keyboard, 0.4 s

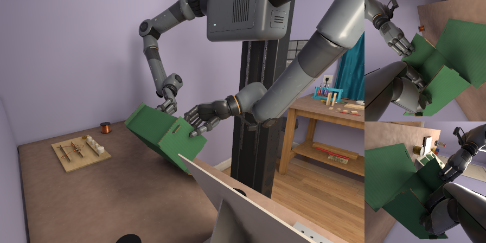R -109 248 753, -71 43 -56, 63 1 -78, 0, tips 17 41 122, 24 54 123, 6 55 123, -13 55 122. L 21 243 578, -69 44 -57, 63 -1 -77, 0, tips 17 -39 123, 24 -52 124, 6 -53 123, -13 -53 120. Base. Camera 445, -1 34 94, 100 2 0

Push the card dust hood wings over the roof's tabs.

R> a1 f22 k1 j1 thumb 1 1 -1 L> f21 w1 k1 j1 ring 0 -1 0
